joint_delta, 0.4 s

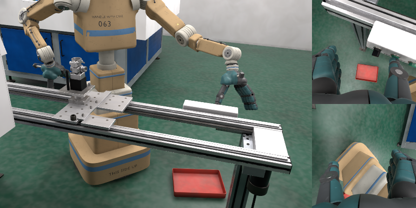R joints -60 33 135 42 -89 -134, -73 -305 637, -37 24 -90, -65 62 44, 156, tips 0 -96 181, 43 93 184, 14 93 184, -14 93 184, -43 93 184. L joints 53 28 37 38 -67 57, 778 371 729, 43 -17 -89, -37 -93 0, 156, tips 0 96 181, 43 -93 183, 14 -93 183, -14 -93 183, -43 -93 183. Torso joints 412. Camera 1680 -662 1367, -76 48 -44, 51 86 5

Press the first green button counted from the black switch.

R499500500500501499500t500500500i500500500m500500500r500500500l500500500 L445521589512474529500t500501500
